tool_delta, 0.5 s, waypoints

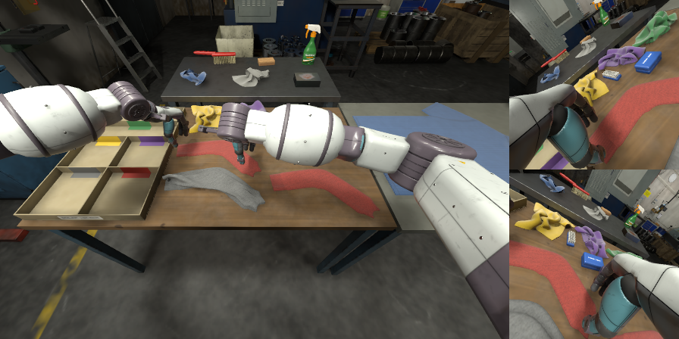R -36 519 510, 1 100 -1, 27 0 96, 51, tips 21 22 153, 30 94 155, 6 94 154. L -306 517 597, 0 100 -1, -25 -1 -97, 49, tips 21 -23 153, 30 -93 155, 6 -93 155. Base. Head 0 50. Camera 1408, 0 77 64, 100 0 0

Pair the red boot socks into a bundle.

R507518505499501500501t500500500m500499500 L498479507501499504501t500500500i500500500m500500500 B500500500 E499500
